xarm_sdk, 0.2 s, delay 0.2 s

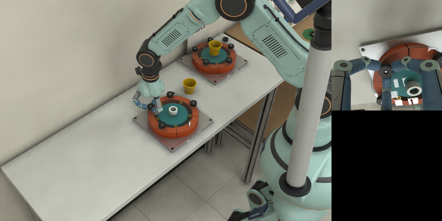R 473 175 894, 0 0 -100, -77 -64 0, 22, tips 0 -20 133, 16 8 131, -16 9 132. Base. Camera -186 945 1932, 42 -55 -72, -79 -61 1
arm.set_servo_cartesian([472.6, 174.6, 894.2, -179.9, 0.3, -50.4])
arm.set_gripper_position(132)
arm.move_thumb(0.0, -20.4, 132.8)
arm.move_index(16.0, 8.2, 131.2)
arm.move_middle(-16.2, 9.3, 132.2)
base.move(0.0, 0.0, 0.0)

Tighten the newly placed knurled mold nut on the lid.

arm.set_servo_cartesian([471.8, 175.1, 894.1, -180.0, 0.3, -50.1])
arm.set_gripper_position(211)
arm.move_thumb(0.0, -25.7, 132.8)
arm.move_index(21.3, 12.0, 131.3)
arm.move_middle(-21.0, 12.9, 132.3)
base.move(0.0, 0.2, 0.0)
